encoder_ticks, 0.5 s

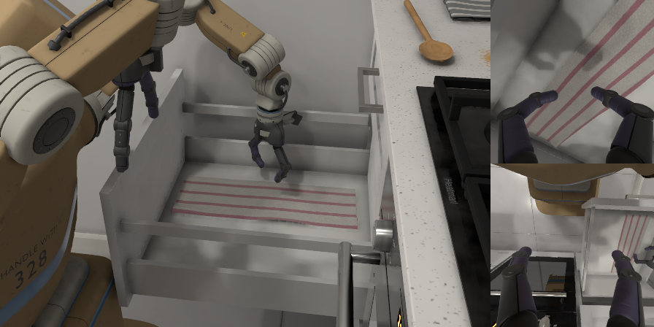R joints 168 -18 -109 53 70 115 -132, 285 54 834, -3 0 -100, 0 100 0, 126, tips 0 -74 146, 0 74 147. L joints -20 131 13 100 -51 24 -98, 429 483 491, 0 0 -100, 69 -73 0, 48, tips 0 37 136, 0 -28 131. Torso joints 60. Camera 543 -623 1245, -13 83 -55, 99 15 0
3964,1839,803,2654,2846,3354,548,126,0,-74,146,0,74,147,1826,3541,2198,3190,1472,2318,935,48,0,37,136,0,-28,131,60

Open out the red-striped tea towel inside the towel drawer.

3964,1839,803,2654,2846,3354,548,126,0,-74,146,0,74,147,1826,3559,2154,3174,1516,2334,715,40,0,30,131,0,-27,130,60
